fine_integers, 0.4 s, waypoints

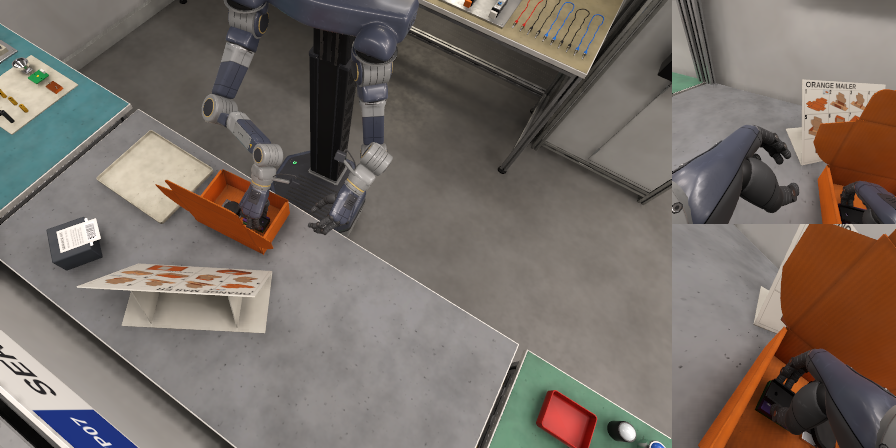R 544 70 46, 0 -1 -100, 100 2 0, 27, tips 15 26 124, 24 68 125, 6 68 125, -10 43 56, -22 42 51. L 525 258 206, 30 -64 -71, -91 -42 0, 35, tips 15 -22 125, 23 -72 126, 6 -72 125, -10 -40 66, -22 -39 60. Base. Camera 955 482 1183, -41 -15 -90, -45 89 5
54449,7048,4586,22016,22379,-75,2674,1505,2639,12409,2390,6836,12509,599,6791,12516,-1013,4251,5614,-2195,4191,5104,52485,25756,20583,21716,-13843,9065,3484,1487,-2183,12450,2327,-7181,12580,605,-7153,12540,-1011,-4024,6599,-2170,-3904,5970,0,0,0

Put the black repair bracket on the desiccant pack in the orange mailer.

54458,7019,4592,22016,22380,-78,2779,1496,2511,12413,2385,7039,12511,602,6994,12515,-1061,4199,5656,-2158,4197,5118,52481,25738,20592,21727,-13855,9058,3530,1500,-2185,12452,2302,-7183,12575,607,-7148,12543,-1016,-3949,6551,-2158,-3959,5896,2,10,-1
